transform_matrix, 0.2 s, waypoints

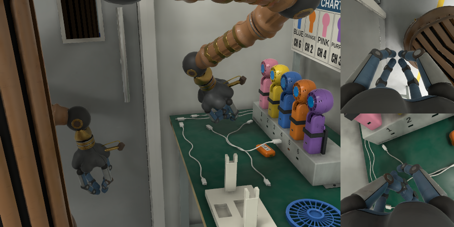R 677 121 868, 59 2 -81, -81 -3 -59, 0, tips 0 35 115, 12 0 179, 0 -7 140, -12 0 179. L 205 281 670, 16 0 -99, 34 -94 6, 16, tips 0 18 179, 18 0 178, 0 -18 179, -17 0 178. Base. Camera -193 -755 1386, 52 76 -38, 81 -58 -4
right matrix: 0.038 -0.808 0.588 0.677 -0.999 -0.033 0.019 0.121 0.004 -0.589 -0.808 0.868; gripper: 0.000; thumb: 0.000 0.035 0.115; index: 0.012 0.000 0.179; middle: 0.000 -0.007 0.140; ring: -0.012 0.000 0.179
left matrix: 0.928 0.336 0.157 0.205 0.341 -0.940 -0.003 0.281 0.147 0.056 -0.988 0.670; gripper: 0.016; thumb: 0.000 0.018 0.179; index: 0.018 0.000 0.178; middle: 0.000 -0.018 0.179; ring: -0.017 0.000 0.178
base: 0.000 0.000 0.000

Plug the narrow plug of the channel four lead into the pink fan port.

right matrix: 0.036 -0.809 0.587 0.677 -0.999 -0.031 0.019 0.121 0.003 -0.587 -0.810 0.867; thumb: 0.000 0.034 0.120; index: 0.012 0.000 0.178; middle: 0.000 -0.013 0.130; ring: -0.012 0.000 0.178
left matrix: 0.928 0.337 0.157 0.205 0.341 -0.940 -0.002 0.280 0.147 0.056 -0.988 0.670; thumb: 0.000 0.017 0.178; index: 0.018 0.000 0.179; ring: -0.018 0.000 0.178
base: 0.000 0.000 -0.001
